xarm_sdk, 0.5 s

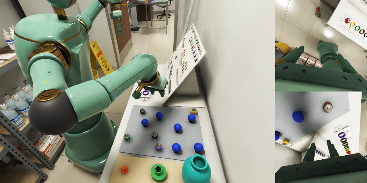R 508 -254 82, 28 35 -89, -80 60 -1, 38. L 374 227 249, 0 0 -100, 0 -100 0, 110. Camera 410 -754 489, 2 79 -61, 99 -10 -11
right.set_servo_cartesian([507.5, -253.5, 82.1, -179.2, 26.9, -126.5])
right.set_gripper_position(294)
left.set_servo_cartesian([374.0, 226.5, 249.2, 180.0, 0.1, 0.0])
left.set_gripper_position(850)

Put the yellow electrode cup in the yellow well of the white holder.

right.set_servo_cartesian([578.8, -334.4, 79.8, -179.2, 27.4, -131.2])
left.set_servo_cartesian([374.1, 226.7, 249.1, 180.0, 0.1, 0.0])
